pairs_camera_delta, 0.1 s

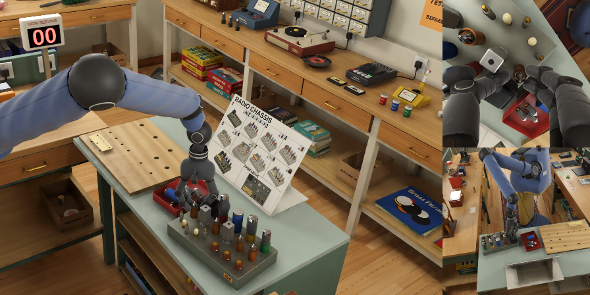R -81 184 1625, -6 87 49, -98 -13 12, 24, tips 0 -23 177, 15 25 179, -15 24 178. Base. Camera 1127, 6 -84 -53

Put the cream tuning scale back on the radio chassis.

position x=-1 y=-1 z=-1 grip=+1 thumb thumb_x=+0 thumb_y=-1 thumb_z=+0 index index_x=+0 index_y=+0 index_z=+0 middle middle_x=+0 middle_y=+0 middle_z=+0 | base forward=+0 left=+0 turn_left=+0.0
